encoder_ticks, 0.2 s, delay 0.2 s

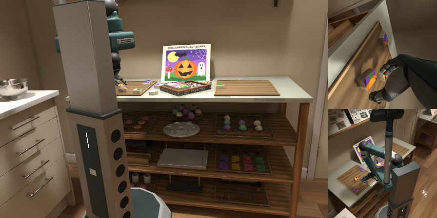R joints -44 70 135 -73 -59, 339 241 66, 64 -10 -76, 4 99 -10, 64, tips 15 7 125, 21 86 126, 4 86 125. Torso joints 876. Base. Camera -831 -954 402, 77 56 -31, 57 -82 -6
1546,2840,3589,1216,1375,64,15,7,125,21,86,126,4,86,125,876,0,0,2048

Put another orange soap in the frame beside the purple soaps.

1547,2888,3542,1222,1375,63,15,9,125,21,85,126,4,84,125,876,0,0,2048
